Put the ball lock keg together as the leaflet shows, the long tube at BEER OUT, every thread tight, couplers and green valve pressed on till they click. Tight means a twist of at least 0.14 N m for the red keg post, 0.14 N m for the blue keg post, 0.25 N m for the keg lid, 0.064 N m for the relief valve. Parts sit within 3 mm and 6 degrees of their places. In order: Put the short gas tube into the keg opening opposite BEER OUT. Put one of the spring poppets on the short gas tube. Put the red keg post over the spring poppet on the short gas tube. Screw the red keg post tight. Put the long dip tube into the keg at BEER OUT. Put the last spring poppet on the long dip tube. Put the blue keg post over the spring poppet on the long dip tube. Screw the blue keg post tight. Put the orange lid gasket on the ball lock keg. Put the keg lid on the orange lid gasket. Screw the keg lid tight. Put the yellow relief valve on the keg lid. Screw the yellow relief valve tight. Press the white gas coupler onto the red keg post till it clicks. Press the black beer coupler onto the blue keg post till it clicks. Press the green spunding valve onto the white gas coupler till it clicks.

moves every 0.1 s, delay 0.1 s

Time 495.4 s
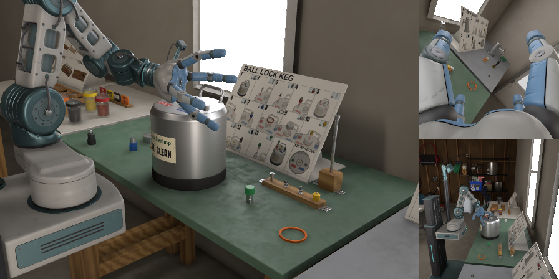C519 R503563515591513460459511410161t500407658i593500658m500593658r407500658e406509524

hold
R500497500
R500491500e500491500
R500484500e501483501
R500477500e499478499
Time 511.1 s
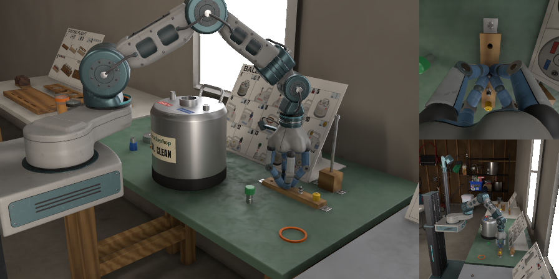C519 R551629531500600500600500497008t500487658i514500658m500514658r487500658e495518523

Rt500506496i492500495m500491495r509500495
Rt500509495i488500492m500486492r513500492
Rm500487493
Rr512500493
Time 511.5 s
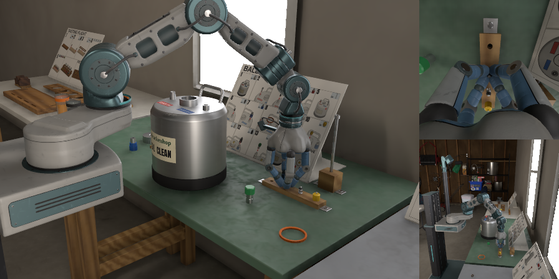C519 R551629531500600500600500497006t500488657i513500657m500513657r488500658e495518523

R500498500i489500494
R500490500500499499500
R499480500500497497500
R496466500501494490500
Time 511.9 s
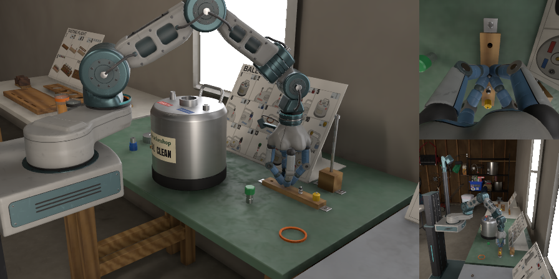C519 R551626531501600500600499498006t500488657i513500657m500513657r488500657e495517523

R492456500502491482500
R486450501501489477500
R482450502500487477500
R478452504498485484500
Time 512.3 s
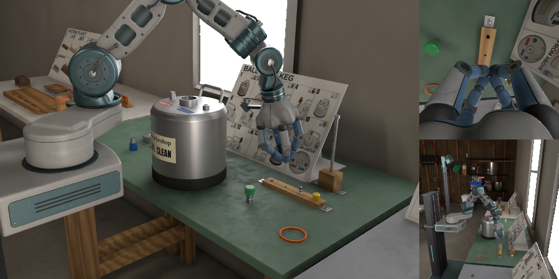C519 R547607531528596504595472511006t500488657i513500657m500513657r488500657e477502522

R474455506496484493500
R470458509494483498500
R466462511494482501500
R462466514494481501500
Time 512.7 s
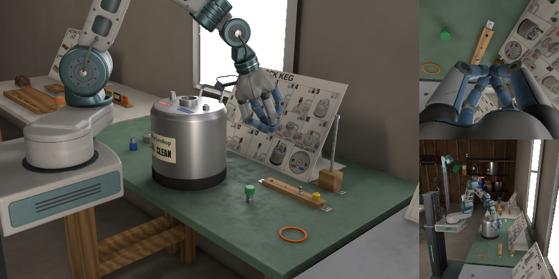C519 R536588534537592507586462536006t500488657i513500657m500513657r488500657e453490521

R461470516494481501500
R459474519494481501500
R457478521495481501500
R456481523496481501500
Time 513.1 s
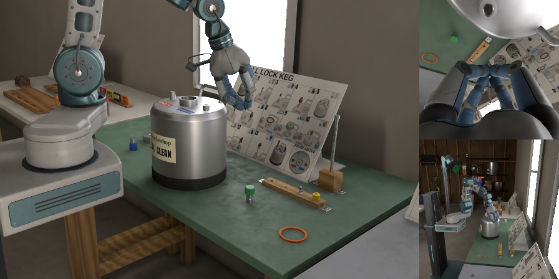C519 R518576541535593510572466561006t500488657i513500657m500513657r488500657e434485521

R456484524496481502500
R456487526496481502500
R456489528497482502500
R456491529496483505500e479500498
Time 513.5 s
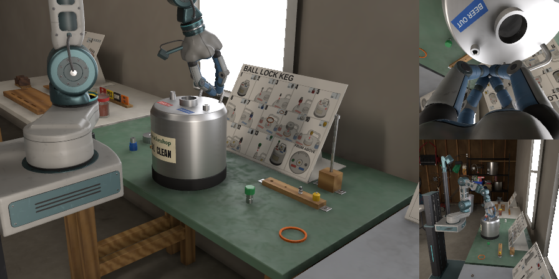C519 R502570550532594514555470578006t500488657i513500657m500513657r488500657e417484518

R458492530494484510500e493500503
R460495530490486516500
R465497529487489519500
R472499525489492516500
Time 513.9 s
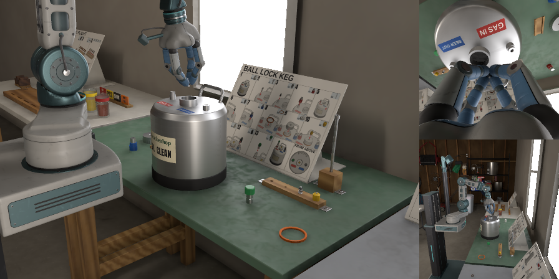C519 R481566564513599509536487592006t500488657i513500657m500513657r488500657e413484519

R478499519493494510500
R486500512497496505500
R493500507
hold
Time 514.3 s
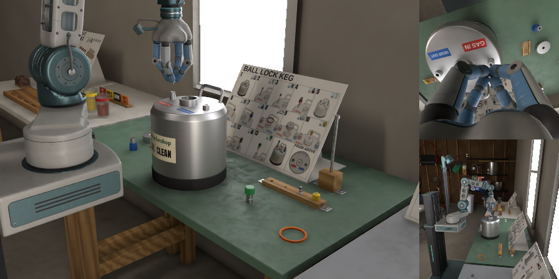C519 R472566571501600500530500595006t500488657i513500657m500513657r488500657e418485524

R499500500500500501500
R500500500
hold
hold
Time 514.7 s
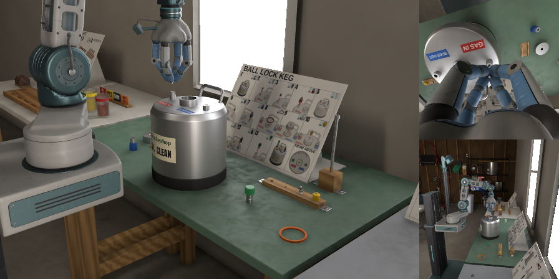C519 R472566571500600500530500595006t500488657i513500657m500513657r488500657e419485525

R500502500
R501504500
R501506500
R501506499
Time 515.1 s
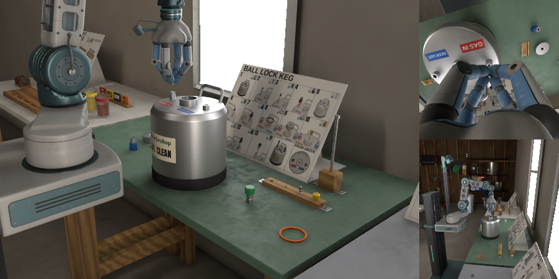C519 R472567571500600500530500595006t500488657i513500657m500513657r488500657e419485525

R500506500
R500505500
R500505500
R501505500
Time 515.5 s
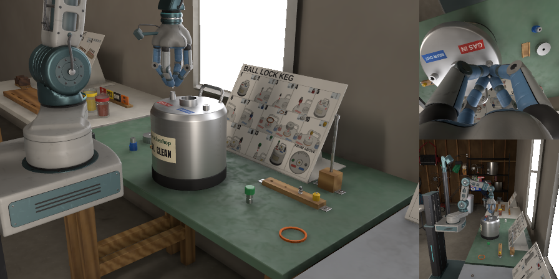C519 R472570571500600500530500595006t500488657i513500657m500513657r488500657e420485525

R501505500
R500505500t500505498i492500496m500490495r509500495
R500506500t500502499i497500498m500497498r503500498
R500505500t500499500i501500500m500501500r499500500
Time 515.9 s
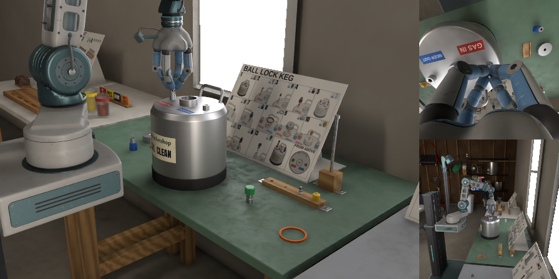C519 R472572571500600500530500595006t500488657i513500657m500513657r488500657e420486526

R500503500t500497500i503500500m500503500r497500500
Rt500495500i505500500m500505500r495500500
Rt500491500i509500500m500508500r491500500
Rt500493500i506500500m500506500r493500500
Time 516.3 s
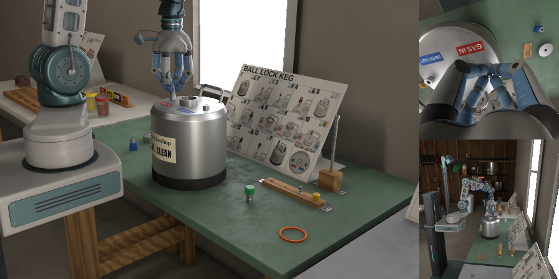C519 R472573571500600500530500595014t500484657i517500657m500517658r484500657e420486526

Rt500496500i503500500
hold
hold
hold
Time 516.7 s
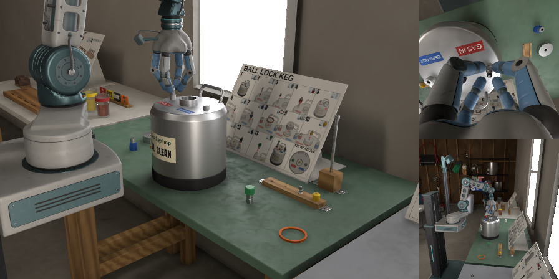C519 R472573571500600500530500595024t500478657i522500657m500522658r478500658e420486526

R500496500
R500490500
R500483499
R500477499
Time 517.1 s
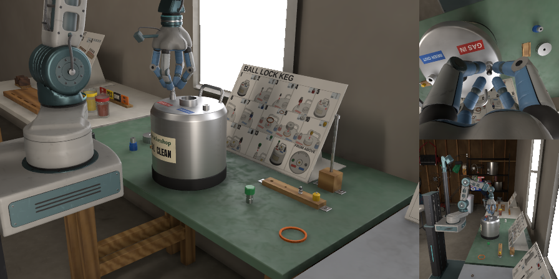C519 R472570571500600500530500595024t500478657i521500657m500522658r478500658e420486526

R500477500
R500483500
R500491500
R500497500
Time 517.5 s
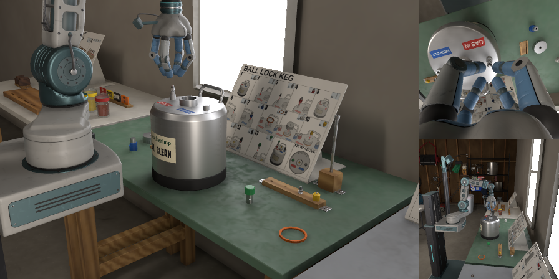C519 R472562571500600500530500595024t500478657i521500657m500522658r478500658e419485524

hold
hold
B500500502
B498500507
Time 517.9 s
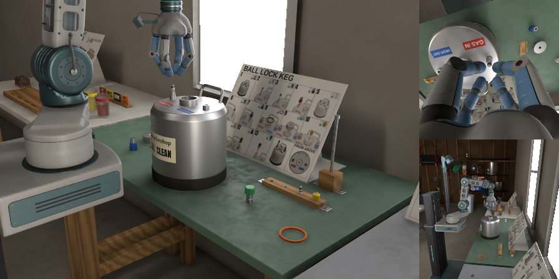C519 R472562571500600500530500595024t500478657i521500657m500522658r478500658e419485524

B496500515
B495500523
B494500531
B492500538
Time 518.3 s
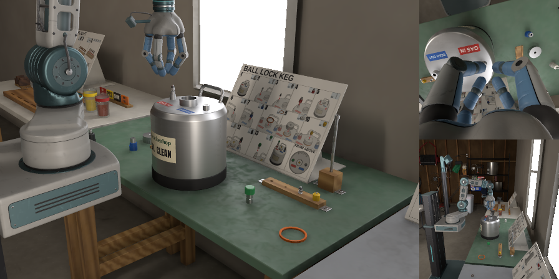C519 R465562573500600500525500597024t500478657i521500657m500522658r478500658e415485523

R499499500 B490500544
B488499550
B487499557
B486499562
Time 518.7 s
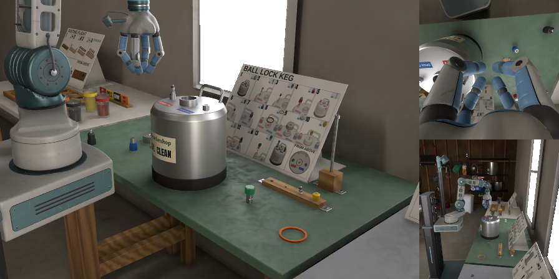C519 R446561577500600500511500599024t500478657i521500657m500522658r478500658e405485521

B484499566
B483499570
R499500499 B483499574
B482499577
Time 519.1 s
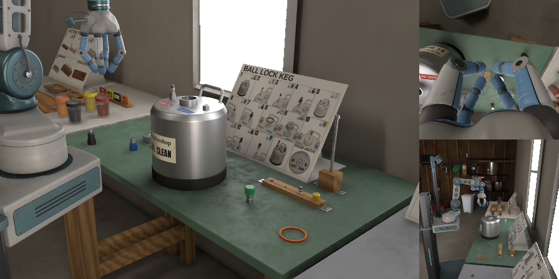C519 R417561577500600500490500599024t500478657i521500657m500522658r478500658e389485514

R500500500500499500500 B482499579
B481499581
B481498583
B481498583
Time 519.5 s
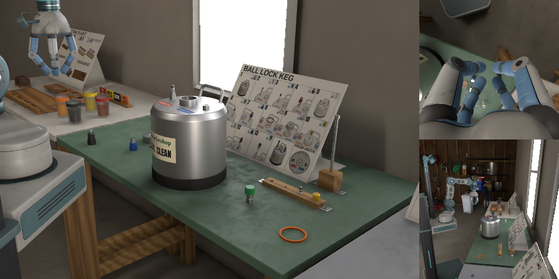C519 R385562570500600500465500594024t500478657i521500657m500522658r478500658e373485502

B481498581
B481498579
B482498577
B483498574
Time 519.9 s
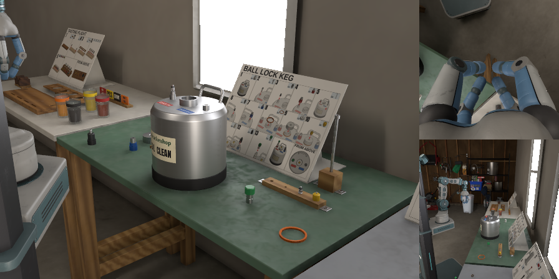C519 R354561554500600500443500582024t500478657i521500657m500522658r478500658e360485485

B484499570
B484499566
B485499563
B487499558
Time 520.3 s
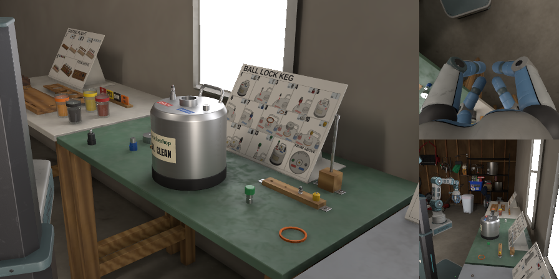C519 R332561535500600500427500568024t500478657i521500657m500522658r478500658e352485468

B489499551
B490499545
R501500501 B491499539
B492499531
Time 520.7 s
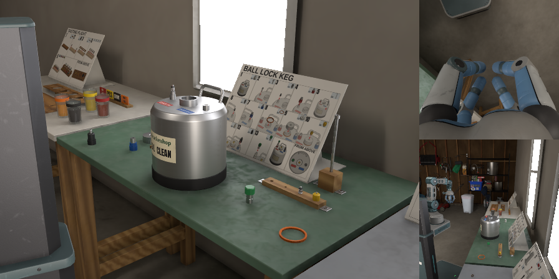C519 R319561519500600500417500556024t500478657i521500657m500522658r478500658e349485455

B494499524
B496499516
R501500501500501500500 B498499509
B502499502
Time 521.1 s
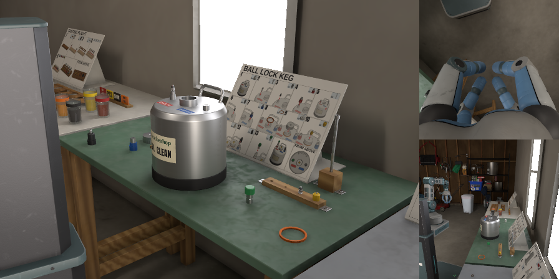C519 R315561511500600500414500550024t500478657i521500657m500522658r478500658e348485449

B508499495
B516499487
B525499480
B534499475
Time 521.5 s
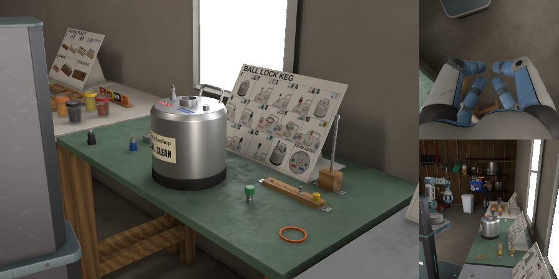C519 R315561516500600500415500553024t500478657i521500657m500522658r478500658e347485453

B542499469
R500500502 B549498462
B555498455
B559497451
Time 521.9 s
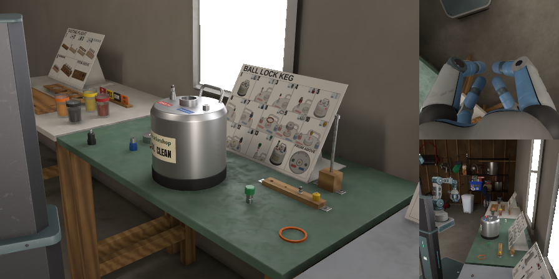C519 R318561545500600500422500563024t500478657i521500657m500522658r478500658e342485475

B563497447
B566497445
B568496444
B568496442
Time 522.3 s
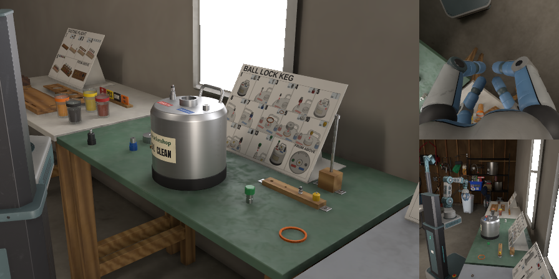C519 R327561584500600500434500575024t500478657i521500657m500522658r478500658e340485509

B566496444
B564497447
R501500499 B561497450
B556497454
